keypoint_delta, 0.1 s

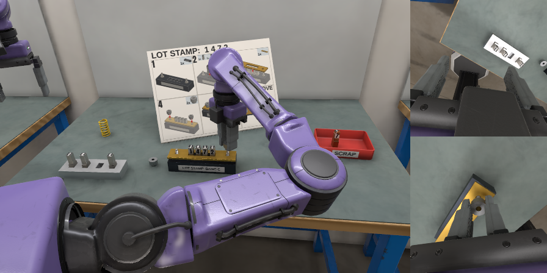R 38 433 681, 0 100 -1, 59 0 -81, 23. L -475 270 703, 0 100 0, 97 0 25, 94. Camera 519, -3 52 86, 100 5 0

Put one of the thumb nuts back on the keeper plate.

R500503499513500482486501519 L500500500
